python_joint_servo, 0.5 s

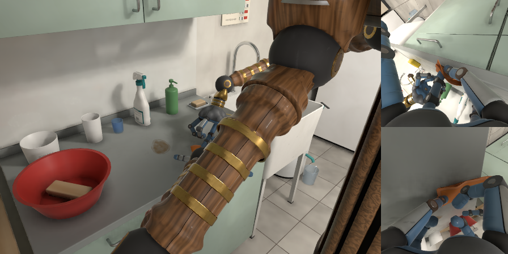R joints 39 72 -112 103 92 -47 -48, 553 38 17, -16 55 -82, -22 79 57, 14, tips 0 1 178, 34 0 132, 0 34 132, -35 0 132. L joints 97 63 -144 137 24 -31 5, 418 119 22, 46 -62 -64, -31 56 -77, 0, tips 0 11 182, 146 0 157, 0 -9 183, -145 0 159. Torso joints 460. Camera -154 727 664, 66 -57 -49, -65 -76 1
right.servo_j([0.683, 1.249, -1.958, 1.797, 1.614, -0.822, -0.838])
right.gripper.move(0.014)
right.move_thumb(0.000, 0.001, 0.178)
right.move_index(0.034, 0.000, 0.132)
right.move_middle(0.000, 0.034, 0.132)
right.move_ring(-0.035, 0.000, 0.132)
left.servo_j([1.694, 1.099, -2.506, 2.386, 0.423, -0.537, 0.093])
left.gripper.move(0.000)
left.move_thumb(0.000, 0.011, 0.182)
left.move_index(0.146, 0.000, 0.157)
left.move_middle(0.000, -0.009, 0.183)
left.move_ring(-0.145, 0.000, 0.159)
torso.move(0.460)

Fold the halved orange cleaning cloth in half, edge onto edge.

right.servo_j([0.682, 1.248, -1.959, 1.795, 1.613, -0.822, -0.838])
right.gripper.move(0.021)
right.move_thumb(0.000, -0.006, 0.181)
right.move_index(0.035, 0.000, 0.132)
right.move_middle(0.000, 0.035, 0.132)
left.servo_j([1.597, 1.059, -2.407, 2.466, 0.401, -0.827, 0.263])
left.move_thumb(0.000, -0.018, 0.162)
left.move_index(0.133, 0.000, 0.168)
left.move_middle(0.000, 0.036, 0.153)
left.move_ring(-0.132, 0.000, 0.169)
